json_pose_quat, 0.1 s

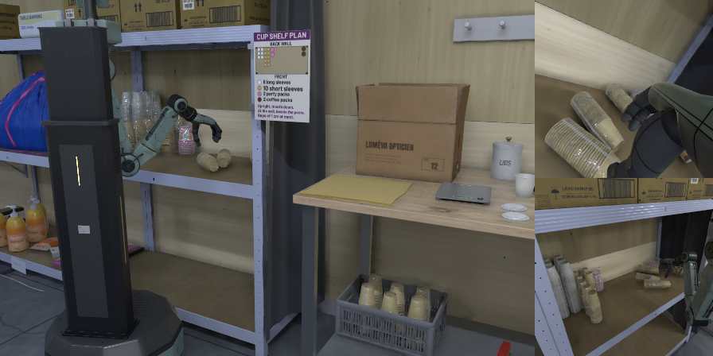R 384 -353 983, 32 -1 -95, 63 -74 22, 67, tips 14 13 148, 27 102 150, 5 96 150, -16 93 146. Base. Camera -1814 -900 1326, 97 11 -23, 11 -99 -1
{"arm": {"position": [0.384, -0.353, 0.983], "rotation": [0.063, 0.922, 0.352, 0.149], "gripper": 0.067, "thumb": [0.014, 0.013, 0.148], "index": [0.027, 0.102, 0.150], "middle": [0.005, 0.096, 0.150], "ring": [-0.016, 0.093, 0.146]}, "base": [0.000, 0.000, 0.000]}

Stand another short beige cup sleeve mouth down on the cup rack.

{"arm": {"position": [0.368, -0.364, 0.968], "rotation": [0.053, 0.946, 0.282, 0.147], "thumb": [0.015, 0.012, 0.148], "middle": [0.005, 0.096, 0.149]}}
